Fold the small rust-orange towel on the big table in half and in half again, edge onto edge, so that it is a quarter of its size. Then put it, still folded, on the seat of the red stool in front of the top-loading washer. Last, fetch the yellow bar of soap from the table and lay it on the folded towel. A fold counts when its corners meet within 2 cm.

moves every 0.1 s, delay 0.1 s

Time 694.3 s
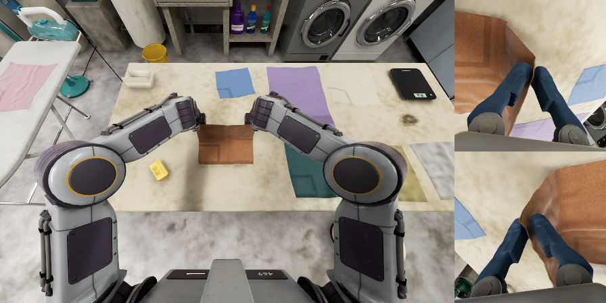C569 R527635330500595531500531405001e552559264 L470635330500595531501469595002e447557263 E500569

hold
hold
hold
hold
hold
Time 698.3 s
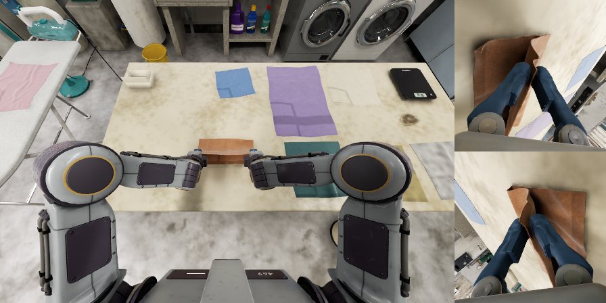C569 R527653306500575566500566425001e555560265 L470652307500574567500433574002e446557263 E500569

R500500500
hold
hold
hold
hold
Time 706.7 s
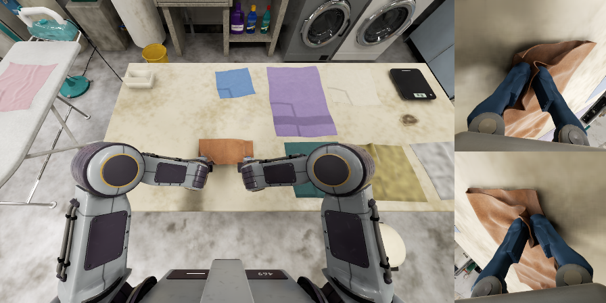C569 R522664302500581558500558419001e550567267 L475664302500582558500442582002e450565267 E500569

hold
hold
hold
hold
hold
hold
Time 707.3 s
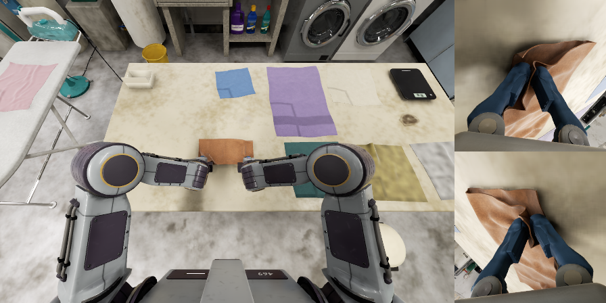C569 R522664302500581558500558419001e550567267 L475664302500582558500442582002e450565267 E500569

hold
hold
hold
hold
hold
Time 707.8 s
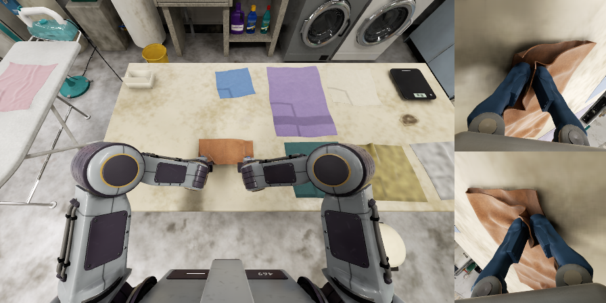C569 R522664302500581558500558419001e550567267 L475664302500582558500442582002e450565267 E500569

hold
hold
hold
hold
hold
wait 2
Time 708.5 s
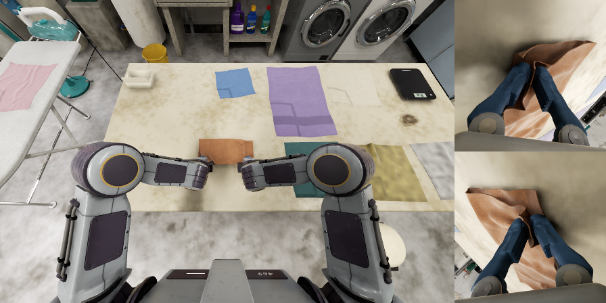C569 R522664302500581558500558419001e550567267 L475664302500582558500442582002e450565267 E500569

R500501500 L500501499
R500502500
hold
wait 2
L497501499
L494501499
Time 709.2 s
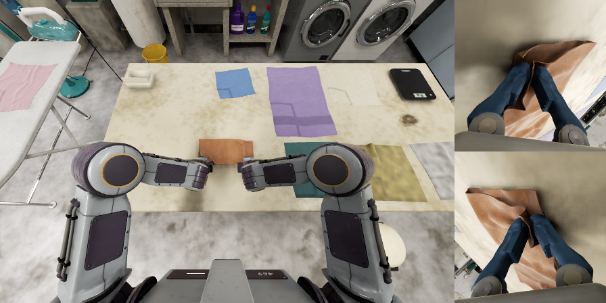C569 R522664302500581558500558419001e550568267 L475664302500582558500442582002e450565267 E500569

L491501499
L490501499
L490501499
L490501498
L490501498
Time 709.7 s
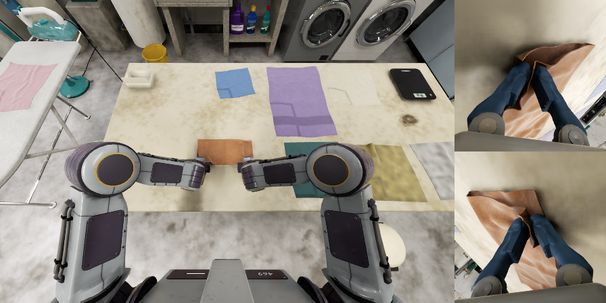C569 R522664302500581558500558419001e550568267 L472664302500582558500442582002e447565267 E500569

L489501498
L489501499
L489501499
L489501499
L489501499
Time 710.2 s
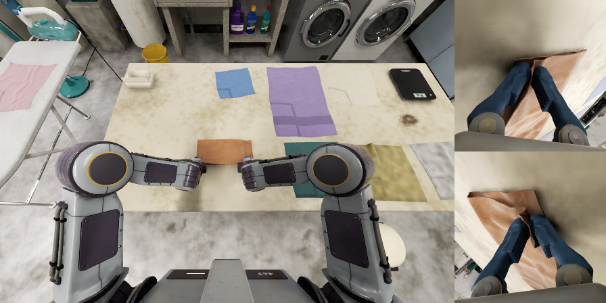C569 R522664302500581558500558419001e550568267 L468664301500582558500442582002e444564267 E500569

hold
L495501499
hold
hold
hold
